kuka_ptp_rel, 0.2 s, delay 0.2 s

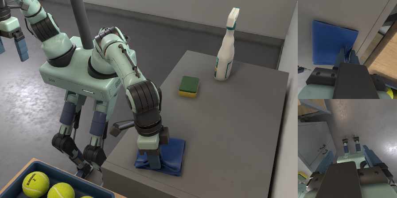R joints -46 19 0 81 -20 89 46, 296 23 1095, 0 0 -100, 0 -100 0, 94. L joints 17 42 -46 38 15 82 59, 383 583 936, -4 15 -99, 96 27 0, 21. Torso joints 280. Camera 872 791 1581, -71 -33 -63, -43 91 0

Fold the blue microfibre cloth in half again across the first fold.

L: PTP_REL {A1 -1.19, A2 -2.13, A3 -0.46, A4 0.78, A5 -0.92, A6 1.37, A7 -0.23}
